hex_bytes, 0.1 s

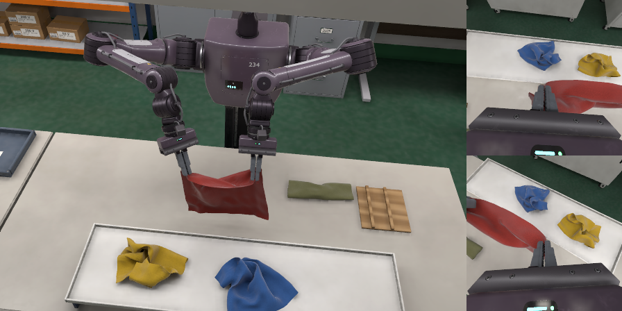R -112 998 892, 27 84 -46, -86 -1 -51, 3. L 98 999 877, -4 84 -54, -100 0 8, 3. Base. Camera 2130, 2 72 69, 100 -3 0

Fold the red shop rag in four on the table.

8297F67CB8087FA807F448217F47C78087F77F6F5C800800800
